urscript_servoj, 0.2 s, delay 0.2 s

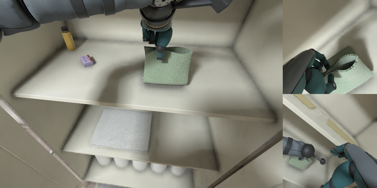R joints 169 16 -88 76 107 -109 62, 291 -35 1314, 32 -8 -94, 94 -6 33, 96, tips 15 -12 123, 21 106 124, 4 106 125, -13 107 122, -28 104 102. L joints 124 18 -99 87 83 -78 70, 514 6 1046, 8 0 -100, -100 0 -8, 0, tips 18 -35 107, 20 -52 107, 6 -45 63, -10 -43 56, -22 -42 51. Torso joints 619. Camera 134 11 1263, 70 9 -71, 13 -99 0
servoj([2.9561, 0.2749, -1.5276, 1.3192, 1.8681, -1.8969, 1.0858]) # right
rq_move(0) # right
set_thumb([0.015, -0.012, 0.123]) # right
set_index([0.021, 0.106, 0.124]) # right
set_middle([0.004, 0.106, 0.125]) # right
set_ring([-0.013, 0.107, 0.122]) # right
set_little([-0.028, 0.104, 0.102]) # right
servoj([2.1699, 0.3104, -1.7293, 1.5204, 1.4514, -1.3694, 1.2298]) # left
rq_move(255) # left
set_thumb([0.018, -0.035, 0.107]) # left
set_index([0.020, -0.052, 0.107]) # left
set_middle([0.006, -0.045, 0.063]) # left
set_ring([-0.010, -0.043, 0.056]) # left
set_little([-0.022, -0.042, 0.051]) # left
set_torso([0.619])

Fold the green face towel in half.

servoj([2.9580, 0.2755, -1.5263, 1.3192, 1.8698, -1.8983, 1.0865]) # right
servoj([2.0078, 0.1678, -1.7397, 1.0759, 1.4744, -1.2785, 0.9238]) # left
set_thumb([0.019, -0.045, 0.101]) # left
set_index([0.021, -0.043, 0.103]) # left
set_ring([-0.010, -0.042, 0.056]) # left
set_little([-0.021, -0.041, 0.051]) # left
